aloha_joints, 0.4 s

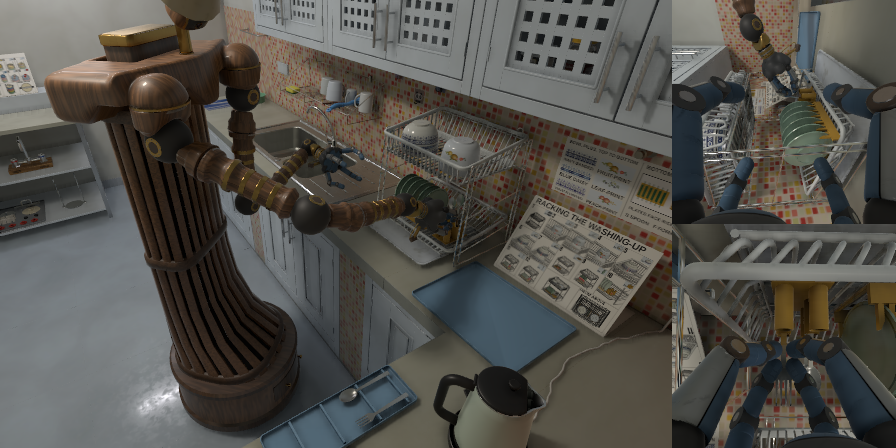R joints 11 70 -98 67 40 -21 -6, 897 220 132, 58 62 -53, -27 76 59, 13, tips 0 -17 179, 17 0 179, 0 16 179, -17 0 179. L joints 65 -11 -1 124 88 -99 -23, 472 405 210, 84 -54 -10, -44 -56 -70, 129, tips 0 74 179, 74 0 179, 0 -75 179, -74 0 179. Torso joints 406. Base. Camera 798 -1179 980, -20 82 -54, 97 24 0
[1.141, -0.196, -0.018, 2.169, 1.528, -1.725, -0.394, 0.66, 0.000, 0.074, 0.179, 0.074, 0.000, 0.179, 0.000, -0.075, 0.179, -0.074, 0.000, 0.179, 0.188, 1.217, -1.718, 1.177, 0.691, -0.363, -0.102, 0.07, 0.000, -0.017, 0.179, 0.017, 0.000, 0.179, 0.000, 0.016, 0.179, -0.017, 0.000, 0.179, 0.406, 0.000, 0.000, 0.000]

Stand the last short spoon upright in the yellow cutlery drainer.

[1.141, -0.196, -0.018, 2.170, 1.528, -1.726, -0.394, 0.67, 0.000, 0.075, 0.179, 0.075, 0.000, 0.179, 0.000, -0.075, 0.179, -0.075, 0.000, 0.179, 0.190, 1.213, -1.708, 1.179, 0.683, -0.368, -0.095, 0.06, 0.000, -0.017, 0.180, 0.018, 0.000, 0.179, 0.000, 0.017, 0.179, -0.017, 0.000, 0.179, 0.406, 0.000, 0.000, 0.000]
